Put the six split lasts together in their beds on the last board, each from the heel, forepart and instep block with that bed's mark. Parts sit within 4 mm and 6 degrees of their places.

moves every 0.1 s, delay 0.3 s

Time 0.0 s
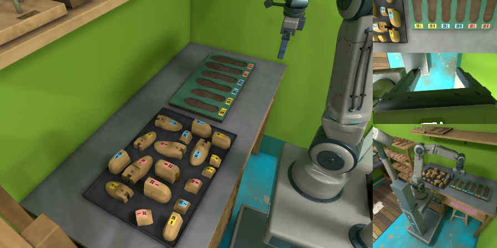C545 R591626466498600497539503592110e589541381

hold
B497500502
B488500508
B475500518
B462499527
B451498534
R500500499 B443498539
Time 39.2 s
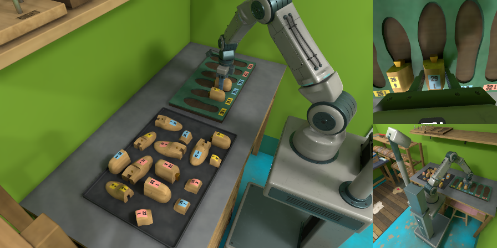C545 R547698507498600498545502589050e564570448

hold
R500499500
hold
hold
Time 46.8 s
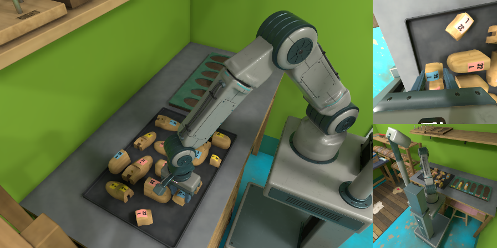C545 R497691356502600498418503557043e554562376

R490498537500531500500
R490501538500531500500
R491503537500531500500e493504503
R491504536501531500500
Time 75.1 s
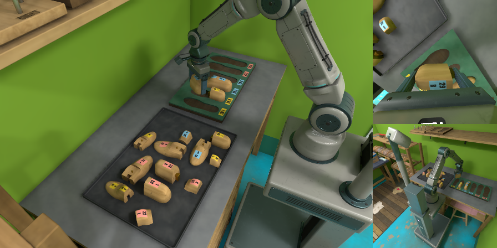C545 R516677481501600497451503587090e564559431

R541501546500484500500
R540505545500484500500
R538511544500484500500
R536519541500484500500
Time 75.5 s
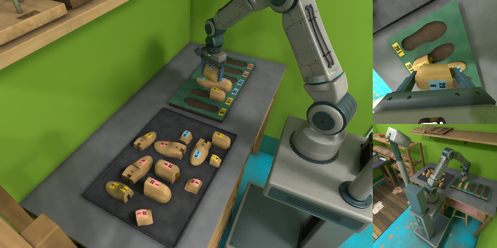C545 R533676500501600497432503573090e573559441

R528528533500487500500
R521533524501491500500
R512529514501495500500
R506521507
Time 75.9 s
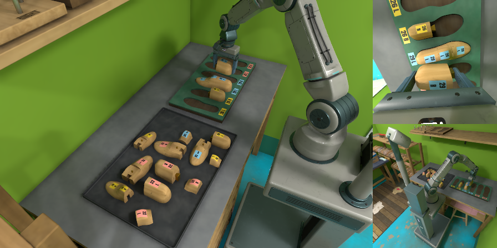C545 R549681519502600497416503555090e580565454

R502514503
R501510500
R500505500
R500501500
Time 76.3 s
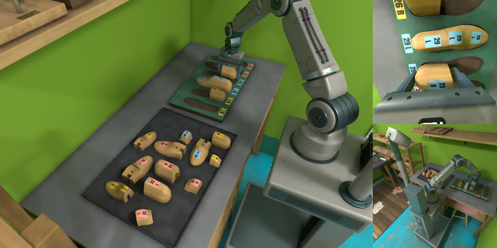C545 R555693526502600498412503547090e581572462

hold
hold
R501500500500499500500
R501501501
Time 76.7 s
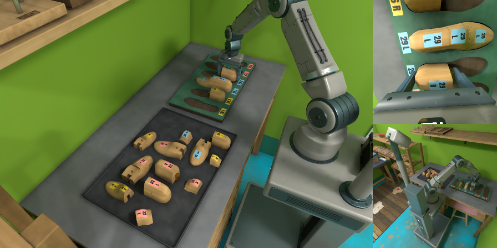C545 R556696526502600498412503547090e581573463

R502503501
R501503502
R501504501499499500500
R500505501
R501506500500500500500
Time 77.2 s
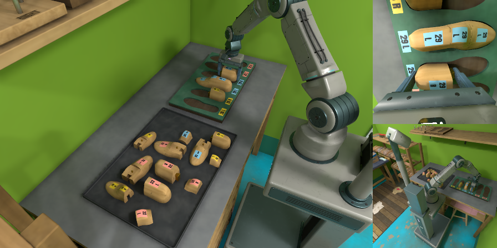C545 R556696527502600498412503547090e581574464

R500505500
R501505500
R500505500
R500503500
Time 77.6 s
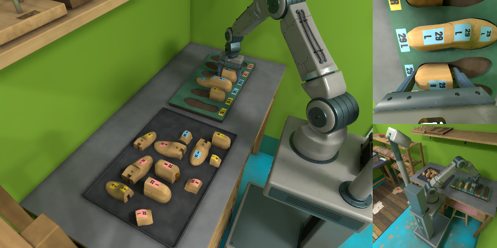C545 R556699527502600497411503546090e581575465

R500500500
hold
hold
hold
hold
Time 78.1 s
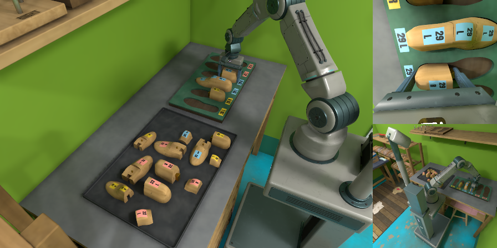C545 R556700527502600497411503546090e581576466

hold
R500500500500500500511
hold
hold
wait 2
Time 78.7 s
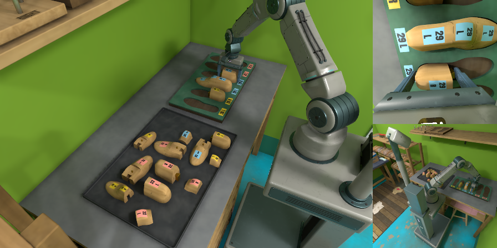C545 R556700527502600497411503546101e581576466

hold
R500491499
R499481497500501500500
R495468489500505500500
R489463481500509500500
R482468470500515500500
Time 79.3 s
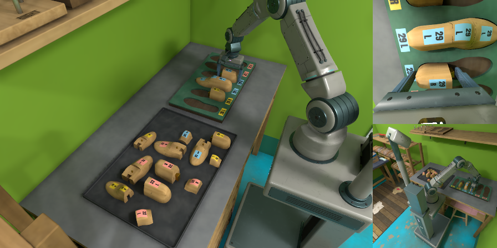C545 R556697527502600497411503546101e581575465

R477479460500519500500
R475490455500522500500
R475497454500523500500
R476502454499523499500
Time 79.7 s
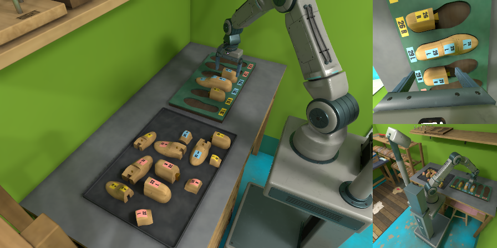C545 R551684517501600497420503560101e581566456

R476505454499523499500
R475506453500523500500
R475506453500523500500e481495470
R474505454500523500500
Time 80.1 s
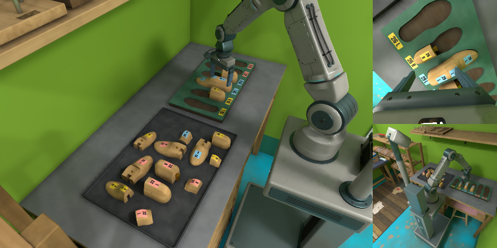C545 R541683498501600497444503583101e575559443

R473505454499523500500
R474505453499523500500
R475504452500523500500
R475504452500523500500
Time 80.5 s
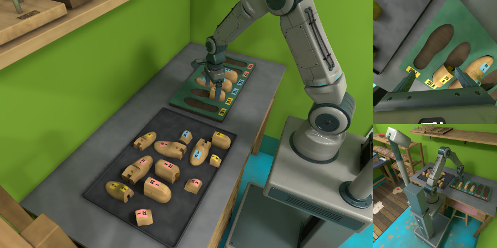C545 R530686478500600497475502597101e567557431

R474504453500523500500
R474505454499523500500
R474506453499523500500
R475505453500522500500
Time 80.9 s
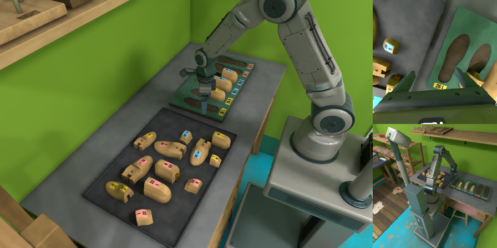C545 R519688458499600497508503600101e561557419

R476503456500521500500e488506466
R479503463500518500500
R484505471500514500500
R490507482500509500500
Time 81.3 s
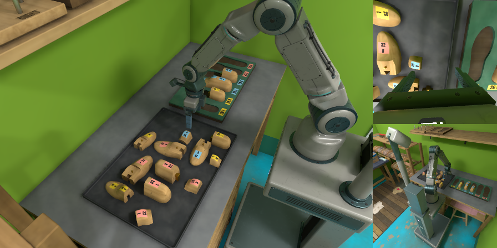C545 R508690438498600498540503592101e555558406

R494508490499506500500
R497507495
R499505498
hold
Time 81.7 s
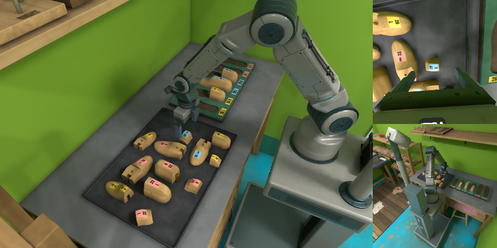C545 R502692427498600498556503583101e551561396

hold
hold
R500502500500500500460
R499504499500500500460
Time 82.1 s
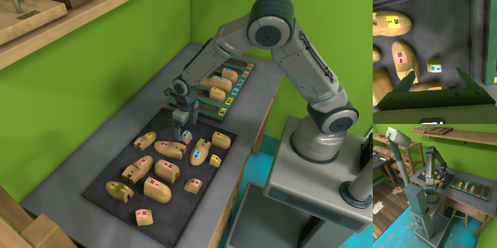C545 R501694426498600498557503582101e550563396

R499507499500500500462
R500510499
R500515499501500501500
R499517500
R499515500500500500500
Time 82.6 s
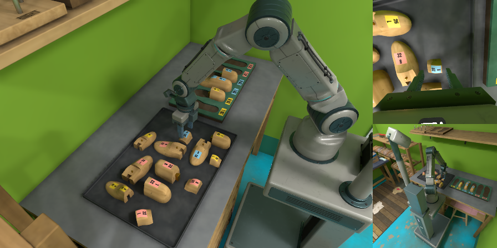C545 R501695426498600498557503582055e549563396

R499510500
R500507500
R500504500
R500502500
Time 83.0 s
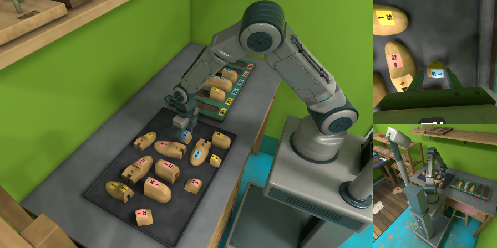C545 R501702426497600498557503582055e545567397

hold
hold
hold
R500500500500500500485
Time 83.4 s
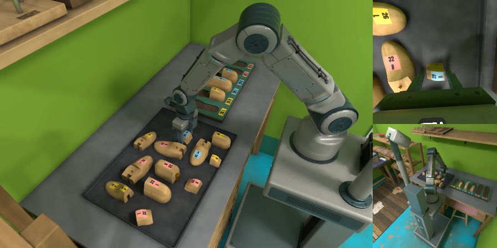C545 R501704426497600498557503582055e544568398

hold
hold
hold
hold
hold
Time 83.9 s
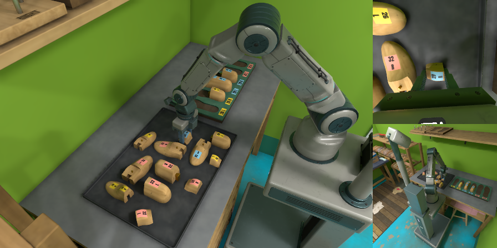C545 R501704426497600498557503582043e544568398

R501492500
R503483498
R511472492500499500500
R521468486500498500500
R528473482500497500500
R531483481500497500500
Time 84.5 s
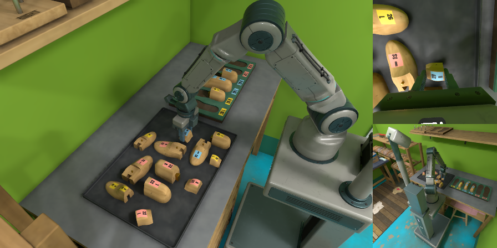C545 R502699425497600498557503582043e546566397

R526493483500497499500
R519499487
R512503491500499500500
R508505494500499500500
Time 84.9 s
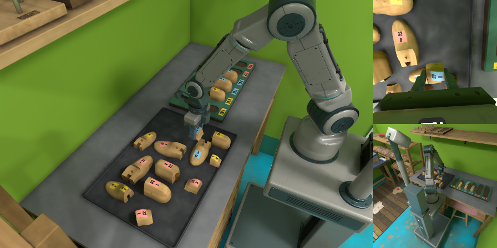C545 R513690418497600498554503584043e559555393

R506505496
R503505498
R501505499
R501504500
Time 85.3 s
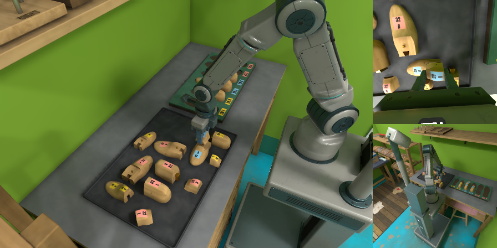C545 R518691414497600498552503585043e562553392

hold
hold
hold
R500501499
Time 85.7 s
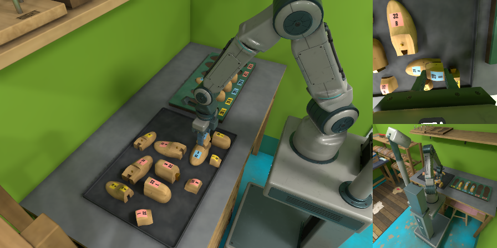C545 R518693414497600498552503585043e561554392

R501503499499499499500
R501505498
R500505499
R500504499
R500504500
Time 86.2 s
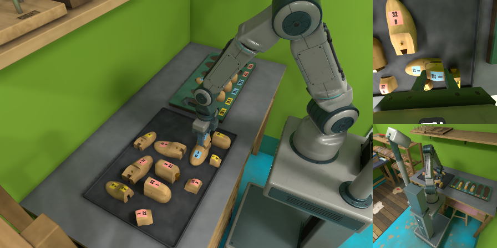C545 R519694413498600497552503586043e561554392

R500505500
R500505500
R500500500
hold
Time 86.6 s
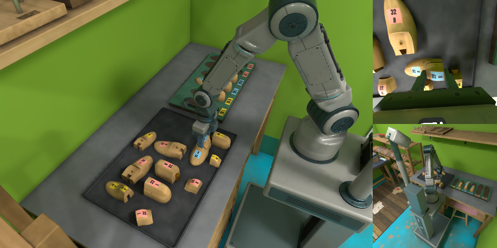C545 R519695413498600497552503586043e559555392

hold
hold
hold
hold
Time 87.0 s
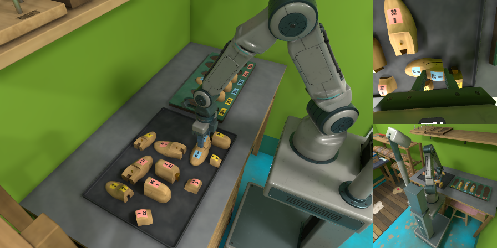C545 R519695413498600497552504586043e559555392

R500500500500500500510
hold
hold
hold
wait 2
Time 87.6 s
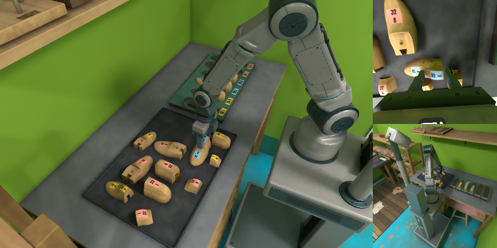C545 R519695413498600497552503586053e559555392

R500493501
R500486501
R501483501
R500485499
R498491496
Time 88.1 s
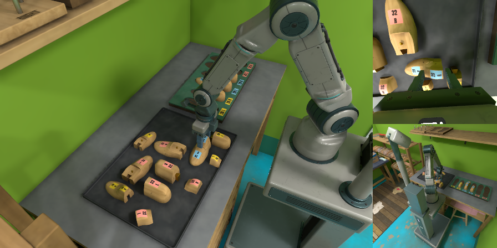C545 R519693413498600497552503586053e560555392

R496495493
R494500490
R492502488
R493503489
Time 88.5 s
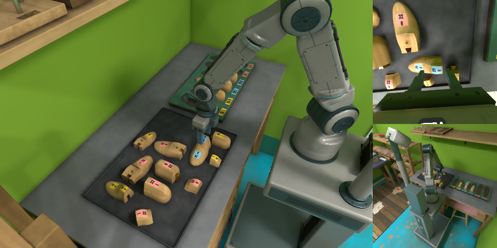C545 R518688412498600497552503586053e564552391

R496503492
R498505496
R499507500
R499507501
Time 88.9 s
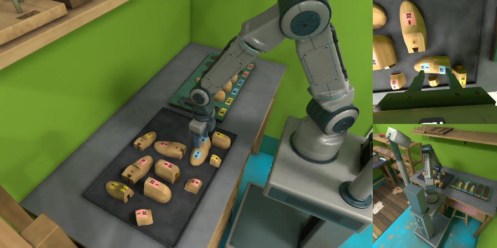C545 R515689408498600497552503586053e563553389

R500505500
R500505500
hold
R500505500
